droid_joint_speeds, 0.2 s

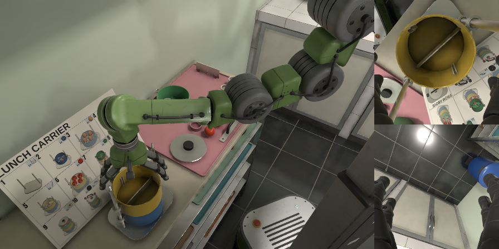R joints 32 -23 73 61 123 144 27, 408 -397 201, 0 0 -100, 42 91 0, 126, tips 18 -74 147, 18 74 147, -18 74 147, -18 -74 147. L joints 83 4 59 38 135 126 -49, 141 682 175, -1 0 -100, 20 98 0, 126, tips 18 87 139, 18 -87 139, -18 -88 138, -18 87 139. Torso joints 848. Base. Camera -333 711 859, 64 -26 -72, -37 -93 0

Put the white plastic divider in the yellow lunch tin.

[0.00, 0.00, 0.00, 0.00, 0.00, 0.00, 0.00, 0.00, 0.000, 0.000, 0.000, 0.000, 0.000, 0.000, 0.000, 0.000, 0.000, 0.000, 0.000, 0.000, -0.01, -0.02, 0.24, -0.05, -0.18, 0.29, -0.18, 0.00, 0.000, 0.000, 0.000, 0.000, 0.000, 0.000, 0.000, 0.000, 0.000, 0.000, 0.000, 0.000, 0.000, 0.000, 0.000, 0.00]
